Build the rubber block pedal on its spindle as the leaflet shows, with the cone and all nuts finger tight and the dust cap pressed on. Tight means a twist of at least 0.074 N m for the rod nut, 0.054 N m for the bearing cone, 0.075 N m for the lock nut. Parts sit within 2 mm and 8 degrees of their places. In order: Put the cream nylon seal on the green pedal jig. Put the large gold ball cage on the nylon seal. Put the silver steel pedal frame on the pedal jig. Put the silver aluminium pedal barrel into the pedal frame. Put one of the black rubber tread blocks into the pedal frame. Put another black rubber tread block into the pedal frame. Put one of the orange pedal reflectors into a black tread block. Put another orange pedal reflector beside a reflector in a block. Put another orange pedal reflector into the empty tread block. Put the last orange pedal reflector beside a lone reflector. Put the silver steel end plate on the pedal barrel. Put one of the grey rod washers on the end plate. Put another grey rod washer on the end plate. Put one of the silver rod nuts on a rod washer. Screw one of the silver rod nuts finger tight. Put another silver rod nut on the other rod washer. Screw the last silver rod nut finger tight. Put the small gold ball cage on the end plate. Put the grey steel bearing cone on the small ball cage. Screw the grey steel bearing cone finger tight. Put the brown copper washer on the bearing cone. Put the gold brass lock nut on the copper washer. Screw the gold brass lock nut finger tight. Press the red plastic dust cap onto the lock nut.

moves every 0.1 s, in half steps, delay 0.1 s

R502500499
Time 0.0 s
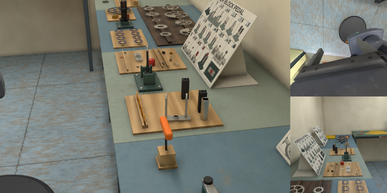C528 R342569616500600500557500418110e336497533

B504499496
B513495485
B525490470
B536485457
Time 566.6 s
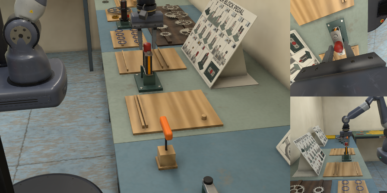C528 R500613557500600500401500484040e433504544

hold
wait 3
R499494498
R499488498500500500505
R499478498
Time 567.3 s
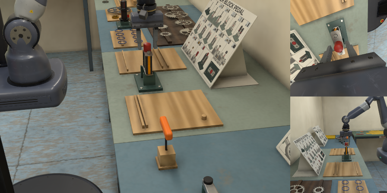C528 R500613557500600500401500484045e433504544

R499470498500500500503
R498464497
R498460497500500500503
R498458497
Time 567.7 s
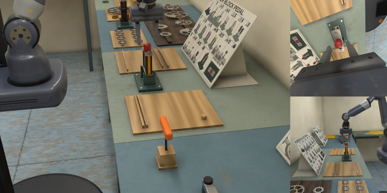C528 R500606557500600500401500484049e430503543

R494460499500500500506
R489456498
R482450495500500500507
R481446493
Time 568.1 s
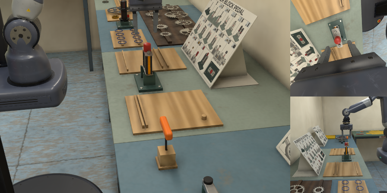C528 R498596557500600500401500484062e424501542

R483450497501500502504
R486458497
R489468498500500500500
R492478498
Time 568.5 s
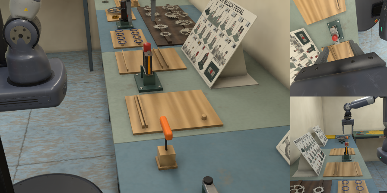C528 R495587556500600500401500484069e417499541

R494486499
hold
R500498500500500500504
hold
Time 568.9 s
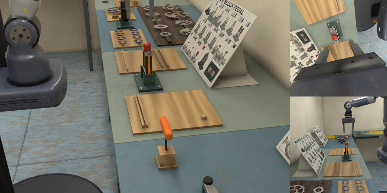C528 R494584556500600500401500484069e415498540

R499500498500500500497
hold
hold
hold
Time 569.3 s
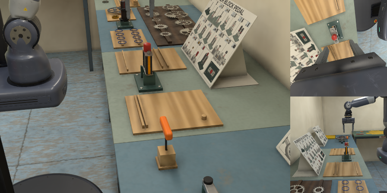C528 R494584556500600500401500484069e415498540

hold
hold
hold
hold
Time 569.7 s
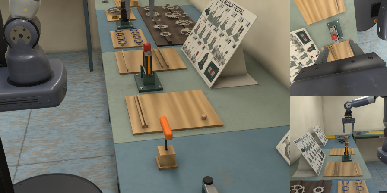C528 R494584556500600500401500484069e415498540

hold
hold
hold
hold
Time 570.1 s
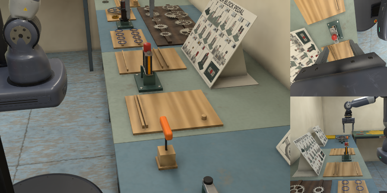C528 R494584556500600500401500484069e415498540

done
